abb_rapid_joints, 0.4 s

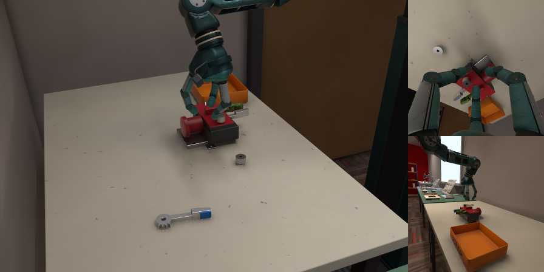R joints 1 34 53 27 -99 66, 545 15 122, 7 -16 -98, 41 -90 18, 42, tips 0 -29 152, 25 15 153, -25 15 152. Torso joints 845. Base. Camera 782 850 535, -23 -84 -49, -96 28 -3
MoveAbsJ [1.3,33.5,52.8,26.9,-99.1,65.6], vmax, fine, tool0;
g_MoveTo 41.7;
Set_thumb [0.0,-29.3,152.0];
Set_index [25.2,14.6,152.8];
Set_middle [-25.2,14.5,152.0];
Set_torso [844.5];
Set_base [0.0,0.0,0.0];

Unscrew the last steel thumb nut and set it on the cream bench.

MoveAbsJ [4.5,20.9,73.3,27.6,-82.6,112.1], vmax, fine, tool0;
Set_thumb [0.0,-28.8,152.0];
Set_index [25.2,14.4,152.8];
Set_middle [-25.3,15.0,152.1];
Set_base [0.2,0.0,0.0];
